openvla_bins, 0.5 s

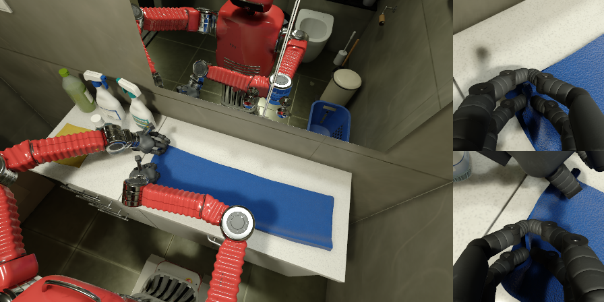R -317 76 942, -15 -21 97, 98 -16 11, 0, tips 18 -4 147, 18 5 148, -18 8 145, -18 -7 145. L -268 -30 1004, 53 6 85, 57 72 -41, 0, tips 18 4 147, 18 -5 148, -18 -7 148, -18 9 147. Camera 922, 5 -49 -87

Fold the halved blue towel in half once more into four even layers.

122 129 132 129 135 125 0 128 102 141 128 162 150 128 154 145 128 101 146 124 127 133 123 127 116 0 128 151 141 128 96 149 128 96 149 128 156 147
